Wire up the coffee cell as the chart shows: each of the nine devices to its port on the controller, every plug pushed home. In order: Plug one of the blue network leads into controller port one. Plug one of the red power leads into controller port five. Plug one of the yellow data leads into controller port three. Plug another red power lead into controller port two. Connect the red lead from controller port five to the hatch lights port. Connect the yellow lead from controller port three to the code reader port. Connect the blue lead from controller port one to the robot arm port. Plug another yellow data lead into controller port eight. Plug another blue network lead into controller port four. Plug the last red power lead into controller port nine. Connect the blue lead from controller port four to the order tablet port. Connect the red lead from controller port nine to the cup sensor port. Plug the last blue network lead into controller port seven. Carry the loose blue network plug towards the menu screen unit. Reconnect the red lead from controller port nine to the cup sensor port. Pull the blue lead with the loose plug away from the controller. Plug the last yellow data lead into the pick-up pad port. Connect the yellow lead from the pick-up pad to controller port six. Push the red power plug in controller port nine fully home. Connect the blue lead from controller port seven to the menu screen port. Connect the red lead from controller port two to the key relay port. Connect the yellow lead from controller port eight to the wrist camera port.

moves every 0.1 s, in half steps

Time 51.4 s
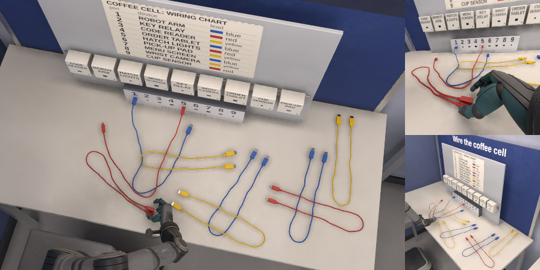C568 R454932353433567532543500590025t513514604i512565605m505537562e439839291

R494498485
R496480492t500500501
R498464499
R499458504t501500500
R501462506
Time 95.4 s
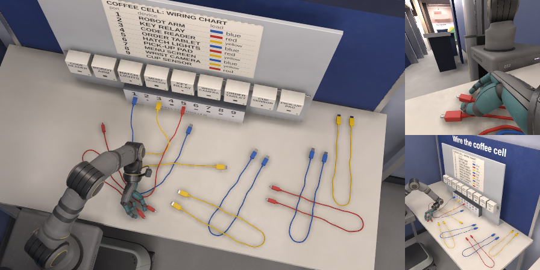C568 R443934351548564440423499437014t513521604i513558605m506537562e415846354

Rt500504500i500496500
Rt500504500i500496500
Ri500496500
Rt500503500i501496500
Rt500503500i501496500
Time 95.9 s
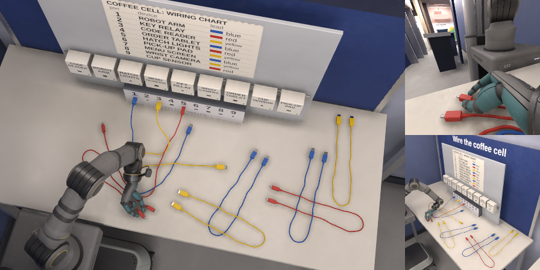C568 R443934351548564440423499437006t513526604i513552605m506537562e415846354

Rt500504500i501496500
Rt500504500i500496500
Rt500501500i500499500
Rt500504498i500495498m500500499
Rt501509497i502491497m500500497
Rt501511496i502490496
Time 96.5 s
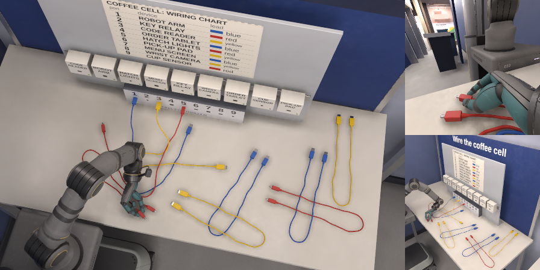C568 R443934351548564440423499437002t513529604i514549605m506537560e415846354

Rm500500497
Ri501490497m500500497
hold
Ri501490496m500500497
hold
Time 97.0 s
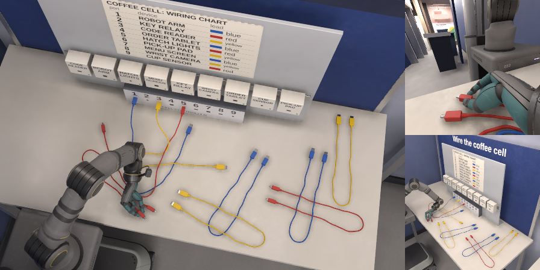C568 R443934351548564440423499437001t513529604i513549605m506537556e415846354

R499494502
R495474509500498500500t501510497m500500498
R490450520500494500500
R488434536500484500500
R486432547501472498500
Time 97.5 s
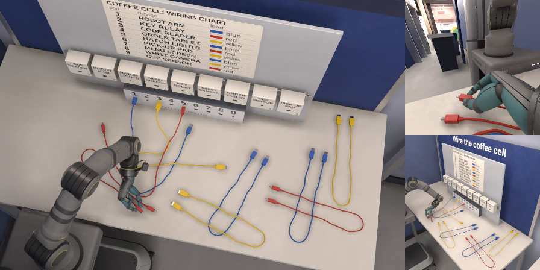C568 R442926355552564443426500432002t513529604i513549605m506537554e412842353

R491444554500462500500
R494460554500456500500
R497474553500456500500
R498480552500456500500
R498480552500456500500
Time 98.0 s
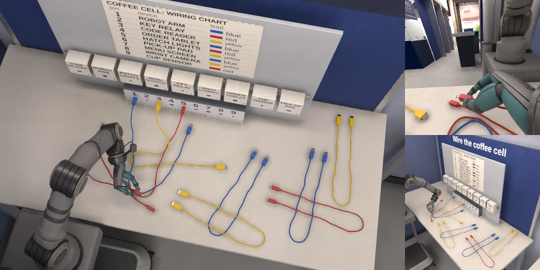C568 R441918367566565462451500413002t513529604i513549605m506537554e405838353

R499480550500454500500
R499482550500454500500
R499482550500454500500
R502482550500456500500
R501480548500456500500
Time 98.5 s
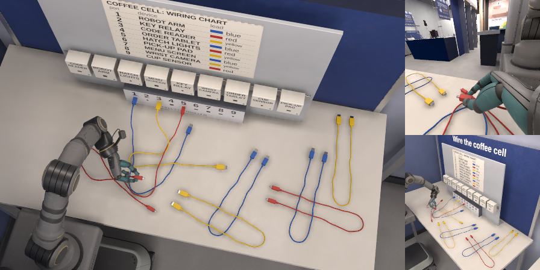C568 R441915378575565486482500402002t513529604i513549605m506537554e400836353

R502480550501456498500
R501480548501456498500
R502482550500456500500
R502482547500458500500
R502486540500464500500
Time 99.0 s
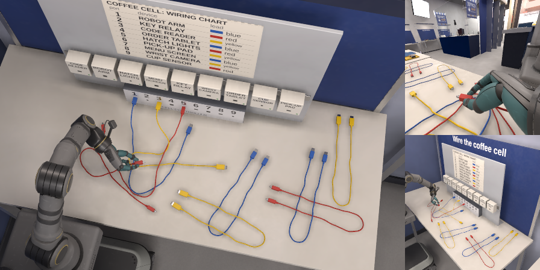C568 R441911389576565511514500401002t513529604i513549605m506537554e397833351

R501488528500472500500
R501494516
R501496508500492500500
R502498504
hold
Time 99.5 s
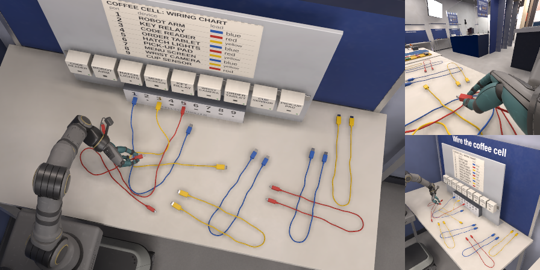C568 R441909393574565518524500403002t513529604i513549605m506537554e395832349

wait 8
R501502511500490500500
R503506525500478500500
R502510540500464500500
R503514548500458500500
R504514551500454500500
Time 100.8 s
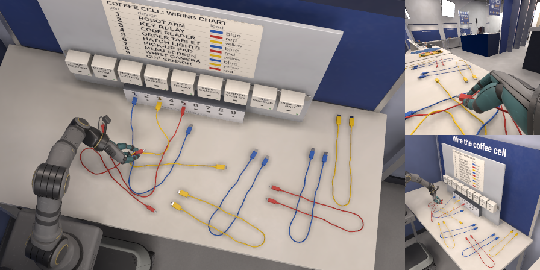C568 R442911398570564530540500408002t513529604i513549605m506537554e395831349

R504514554500452500500
R504514554500450500500
R506514555500450500500
R507516553502452501500
R507516553502452501500
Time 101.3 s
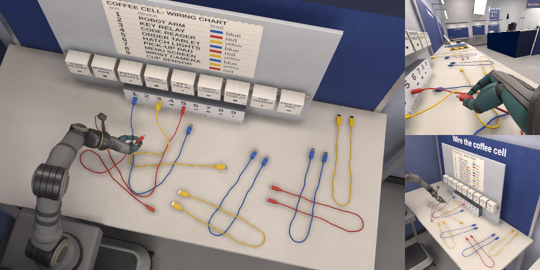C568 R442914411555564553569500428002t513529604i513549605m506537554e395831349

R507516553500452500500
R507514553500450500500
R507514556500450500500
R508514559502452501500
R510518569502452501500
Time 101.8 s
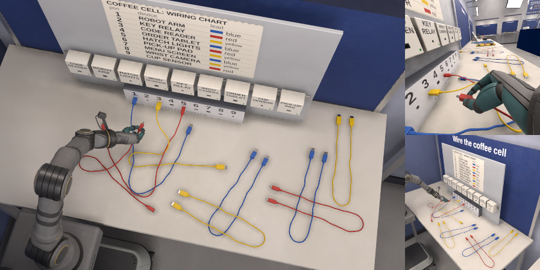C568 R442918424533564569590500457002t513529604i513548605m506537554e397832349

R516522578502456501500
R517524583500466500500
R519522580500478500500
R516518565
R512512547
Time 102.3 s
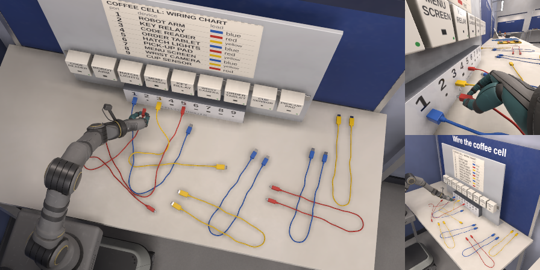C568 R445922440517565574598500478002t513529604i513548605m506537554e401838355

R506506528
hold
hold
hold
hold
R504498505500504500500
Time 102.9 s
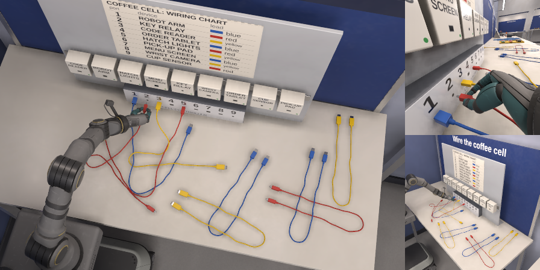C568 R446923444517564575598500478002t513529604i513548605m506537554e402840357

R503498510500508500500
R502500514
R502500514
R505500514
R504498511
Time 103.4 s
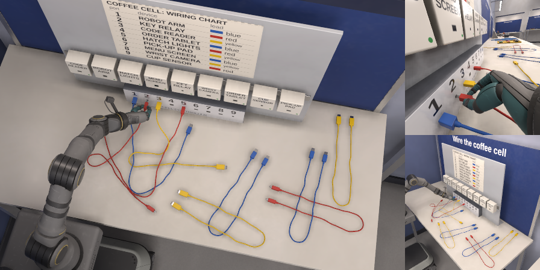C568 R446923446519564574597500475002t513529604i513548605m506537554e402842359

R503500512500502500500
R501500511500504500500
R501500511
hold
hold
